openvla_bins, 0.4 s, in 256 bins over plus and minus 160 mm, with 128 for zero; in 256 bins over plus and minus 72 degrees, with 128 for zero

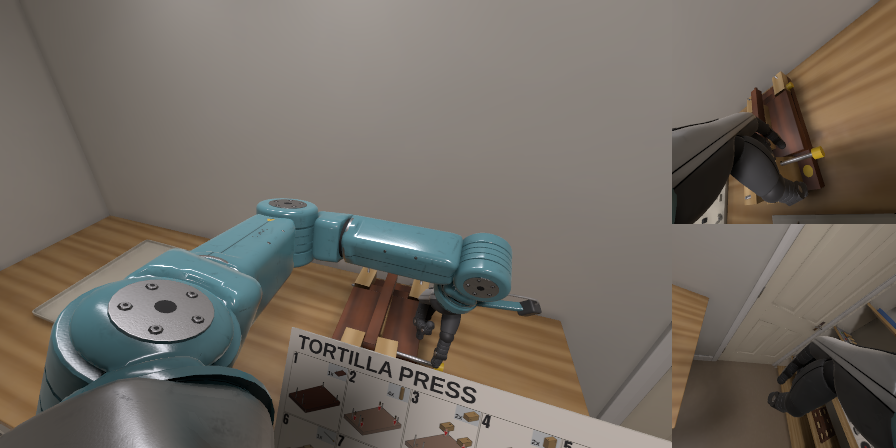R 428 218 44, 0 86 52, 87 -26 43, 7, tips 15 31 124, 15 63 125, 7 44 74. L 164 217 563, -16 96 25, 10 26 -96, 38, tips 15 -12 125, 16 -86 125, 7 -43 75. Base. Head 60 31. Camera 614, 0 -86 -52

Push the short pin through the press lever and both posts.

128 128 128 128 128 128 19 128 128 128 128 128 128 128 128 128 147 136 122 144 102 147 41 128 120 128 128 140 128 128 128 128 128 128 128 128 128
